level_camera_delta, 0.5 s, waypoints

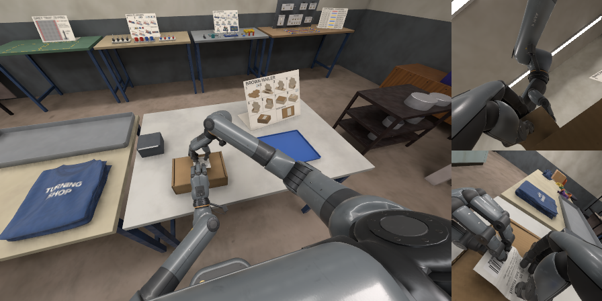R -117 560 439, 1 100 -6, -99 1 -12, 24, tips 16 26 124, 25 67 125, 6 67 124, -14 67 121. L -105 544 378, -19 25 95, 5 97 -25, 0, tips 17 -43 122, 24 -53 124, 6 -54 124, -13 -47 118. Base. Head -14 49. Camera 1460, 0 75 66, 100 0 0

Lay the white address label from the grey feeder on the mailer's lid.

R501514500500500500499t500500500i500500500m500500501r500500500 L500500500500500500500t505476488i498522488m500514491r500501500 B500500500 E500500
